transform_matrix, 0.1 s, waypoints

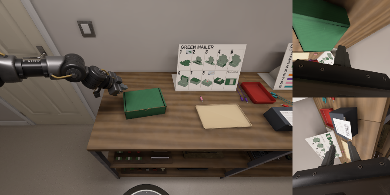R 360 -765 156, 80 24 -55, -56 0 -83, 35. L 625 118 149, 49 -46 -74, 86 40 33, 0. Base. Head 0 49. Camera 128 0 629, 66 0 -75, 0 -100 0
right matrix: 0.203 -0.563 0.801 0.360 -0.970 -0.002 0.244 -0.765 -0.135 -0.827 -0.546 0.156; gripper: 0.035
left matrix: -0.141 0.858 0.493 0.625 0.795 0.395 -0.460 0.118 -0.590 0.327 -0.738 0.149; gripper: 0.000
base: 0.000 0.000 0.000
head: 0.002 0.849

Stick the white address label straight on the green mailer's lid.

right matrix: 0.203 -0.562 0.802 0.377 -0.970 -0.002 0.244 -0.765 -0.135 -0.827 -0.545 0.133
left matrix: -0.142 0.859 0.493 0.626 0.795 0.395 -0.460 0.118 -0.590 0.326 -0.739 0.149
base: 0.000 0.000 0.001
head: 0.014 0.847
